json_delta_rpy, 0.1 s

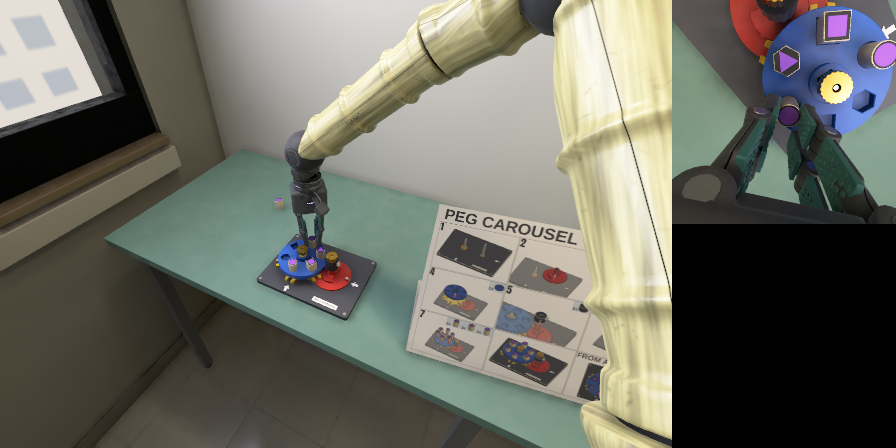R 734 25 68, -1 0 -100, -14 99 0, 19. Base. Head -3 41. Camera 135 -5 612, 76 -4 -65, -5 -100 0

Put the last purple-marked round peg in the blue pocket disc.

{"arm": {"position": {"x": 0.2, "y": 0.4, "z": -2.2}, "grip": 0.10}}
